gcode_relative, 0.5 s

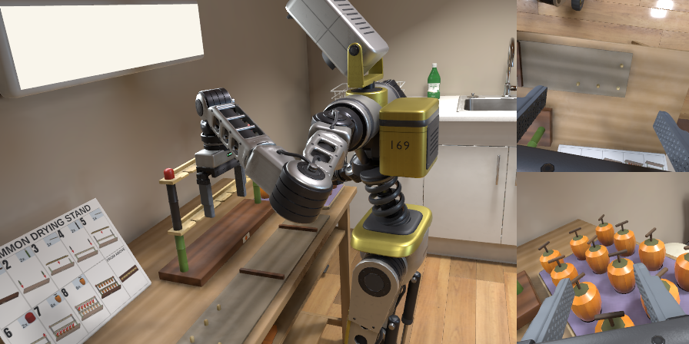R 368 -401 913, 87 -42 -25, -44 -90 0, 62. L 222 400 1131, 0 0 -100, 0 100 0, 110. Base. Camera -334 1128 1489, 51 -80 -31, -85 -51 -9

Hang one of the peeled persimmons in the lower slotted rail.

M100 (base) -3.2 0.0 0.0
